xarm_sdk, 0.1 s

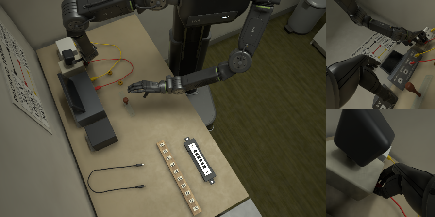R -68 -595 47, 5 -11 -99, -97 -26 -2, 13, tips 13 27 105, 21 52 106, 5 52 105, -9 36 47, -18 35 43. L 219 -334 144, 5 -74 -67, 20 67 -72, 81, tips 13 10 103, 18 -89 104, 3 -90 105, -11 -90 102, -24 -88 86. Base. Camera 806 -312 1198, -41 7 -91, 16 99 1
right.set_servo_cartesian([-68.3, -594.6, 46.8, -178.6, -6.7, -75.0])
right.set_gripper_position(136)
right.move_thumb(13.4, 26.5, 105.0)
right.move_index(20.7, 51.6, 105.6)
right.move_middle(5.2, 52.3, 104.6)
right.move_ring(-8.9, 36.2, 47.2)
right.move_little(-18.3, 35.1, 42.7)
left.set_servo_cartesian([219.0, -334.0, 143.9, -133.0, 10.5, 174.3])
left.set_gripper_position(850)
left.move_thumb(12.6, 10.4, 103.3)
left.move_index(17.7, -89.0, 104.3)
left.move_middle(3.3, -89.5, 105.2)
left.move_ring(-10.5, -90.1, 102.1)
left.move_little(-23.7, -87.9, 85.7)
base.move(0.0, 0.0, 0.0)

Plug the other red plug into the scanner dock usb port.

right.set_servo_cartesian([-68.7, -593.9, 46.1, -178.6, -6.6, -75.2])
right.set_gripper_position(168)
right.move_thumb(13.4, 25.1, 104.6)
right.move_index(20.7, 54.0, 105.1)
right.move_middle(5.2, 54.6, 104.2)
right.move_ring(-9.1, 36.4, 47.1)
right.move_little(-17.8, 34.7, 43.1)
left.set_servo_cartesian([218.7, -334.2, 144.0, -133.0, 10.5, 174.2])
left.move_thumb(12.6, 10.3, 103.3)
left.move_index(17.8, -89.0, 104.3)
left.move_middle(3.3, -89.5, 105.3)
base.move(0.1, 0.1, 0.0)
